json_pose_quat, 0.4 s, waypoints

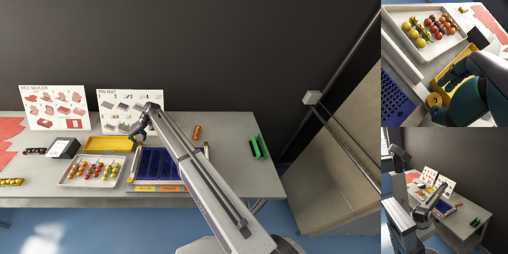R 636 490 91, -1 0 -100, -29 96 0, 32, tips 15 24 122, 24 71 123, 6 71 123, -9 31 78, -19 32 70. Base. Head 1 46. Camera 35 175 832, 70 2 -72, 3 -100 0
{"arm": {"position": [0.636, 0.490, 0.091], "rotation": [0.004, 0.144, -0.990, 0.000], "gripper": 0.032, "thumb": [0.015, 0.024, 0.122], "index": [0.024, 0.071, 0.123], "middle": [0.006, 0.071, 0.123], "ring": [-0.009, 0.031, 0.078], "little": [-0.019, 0.032, 0.070]}, "base": [0.000, 0.000, 0.000], "head": [0.025, 0.800]}

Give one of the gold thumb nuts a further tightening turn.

{"arm": {"position": [0.638, 0.490, 0.068], "rotation": [-0.001, 0.144, -0.990, -0.003], "thumb": [0.015, 0.025, 0.122], "little": [-0.018, 0.032, 0.070]}, "head": [0.027, 0.800]}
